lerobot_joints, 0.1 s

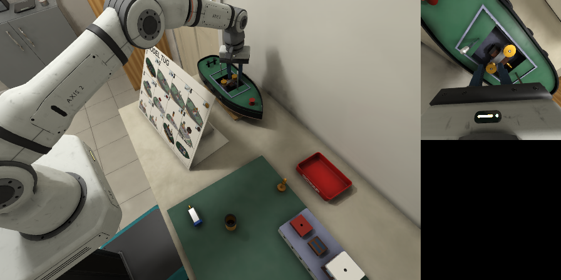R joints -12 70 49 0 61 -29, 774 157 105, 0 0 -100, -65 76 0, 32. Torso joints 604. Base. Camera 307 -386 675, 28 50 -82, 79 -60 -10
{"j1.pos": -12.4, "j2.pos": 69.9, "j3.pos": 49.3, "j4.pos": 0.0, "j5.pos": 60.6, "j6.pos": -28.5, "grip.pos": 29, "t1.pos": 604.1, "forward.pos": 0.0, "left.pos": 0.0, "turn_left.pos": 0.0}

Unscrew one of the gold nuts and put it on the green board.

{"j1.pos": -12.3, "j2.pos": 69.9, "j3.pos": 49.4, "j4.pos": 0.5, "j5.pos": 60.6, "j6.pos": -1.3, "grip.pos": 29, "t1.pos": 604.1, "forward.pos": 0.1, "left.pos": 0.0, "turn_left.pos": 0.0}
